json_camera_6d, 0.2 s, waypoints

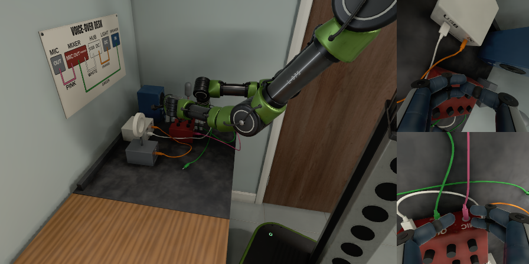R 10 -16 1171, -10 90 43, -23 40 -89, 24, tips 0 -21 129, 12 20 131, -12 20 131. L -149 -75 1150, -20 40 89, -20 -91 36, 0, tips 0 4 128, 12 -3 130, -12 -2 129. Base. Camera 688, 2 -84 -54
{"right": {"position": [0.010, -0.016, 1.171], "rotation": [0.969, 0.186, -0.164, -0.227, 0.397, -0.889], "gripper": 0.024, "thumb": [0.000, -0.021, 0.129], "index": [0.012, 0.020, 0.131], "middle": [-0.012, 0.020, 0.131]}, "left": {"position": [-0.149, -0.075, 1.150], "rotation": [-0.959, 0.105, -0.265, -0.200, -0.910, 0.362], "gripper": 0.000, "thumb": [0.000, 0.004, 0.128], "index": [0.012, -0.003, 0.130], "middle": [-0.012, -0.002, 0.129]}, "base": [0.000, 0.000, 0.000]}

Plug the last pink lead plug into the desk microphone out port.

{"right": {"position": [0.053, -0.040, 1.199], "rotation": [0.890, 0.292, -0.351, -0.441, 0.351, -0.826], "gripper": 0.024, "thumb": [0.000, -0.022, 0.130], "index": [0.012, 0.020, 0.131], "middle": [-0.012, 0.020, 0.131]}, "left": {"position": [-0.149, -0.076, 1.148], "rotation": [-0.959, 0.106, -0.264, -0.200, -0.910, 0.363], "gripper": 0.000, "thumb": [0.000, 0.001, 0.127], "index": [0.012, -0.001, 0.129], "middle": [-0.012, -0.001, 0.129]}, "base": [0.000, 0.000, 0.000]}
